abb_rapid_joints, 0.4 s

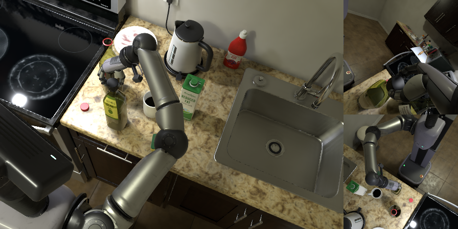R joints 112 23 83 67 -37 -86 -56, 486 21 1199, -13 -3 -99, -24 97 0, 32, tips 13 15 104, 20 60 105, 5 60 105, -8 37 46. Torso joints 844. Camera -13 -303 2091, 47 10 -88, 38 -92 9
MoveAbsJ [112.2,23.4,83.1,67.3,-36.8,-85.5,-55.6], vmax, fine, tool0;
g_MoveTo 32.1;
Set_thumb [13.0,15.4,104.3];
Set_index [19.6,60.1,105.2];
Set_middle [4.8,60.2,104.7];
Set_ring [-8.4,36.6,46.5];
Set_torso [843.9];

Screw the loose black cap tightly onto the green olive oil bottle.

MoveAbsJ [115.1,28.4,80.0,76.3,-39.0,-74.9,-43.2], vmax, fine, tool0;
g_MoveTo 17.2;
Set_thumb [14.0,29.8,102.1];
Set_index [19.3,53.3,104.3];
Set_middle [5.0,53.2,103.0];
Set_ring [-8.4,36.6,46.4];
